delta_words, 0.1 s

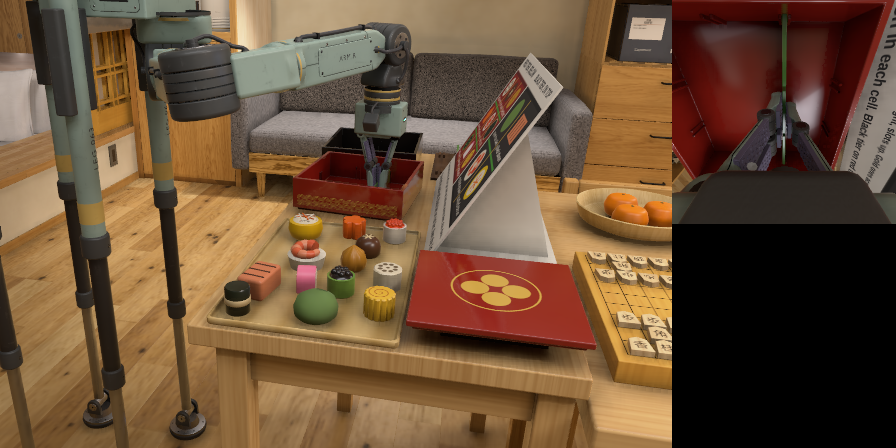R 85 336 1060, 0 100 0, 95 0 -31, 3. Base. Camera 1133, 1 37 93, 100 -2 0

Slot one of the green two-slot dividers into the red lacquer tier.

R down 3 near 1 tipaway 0 close 3 B500500500
